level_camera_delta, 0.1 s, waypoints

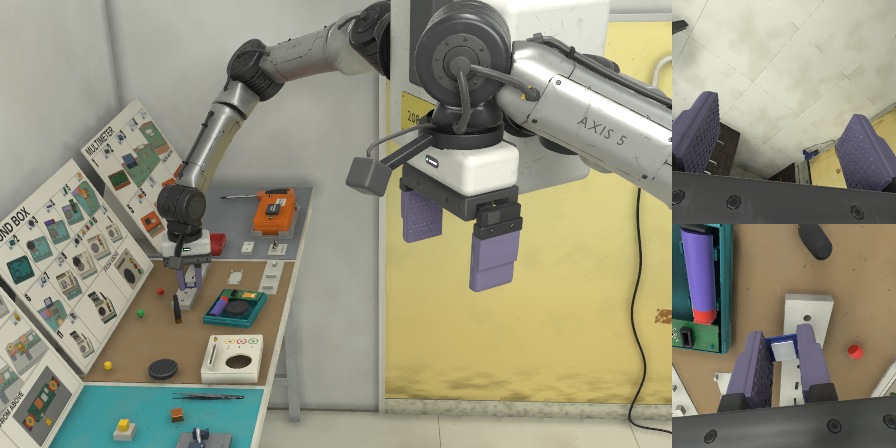R -320 791 1426, 0 100 0, -99 0 -16, 23. L 98 316 619, 0 100 0, -46 0 89, 94. Base. Camera 847, -1 42 91, 100 2 0

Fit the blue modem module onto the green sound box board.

R548493508500527500491 L500500500500500500500 B500500500
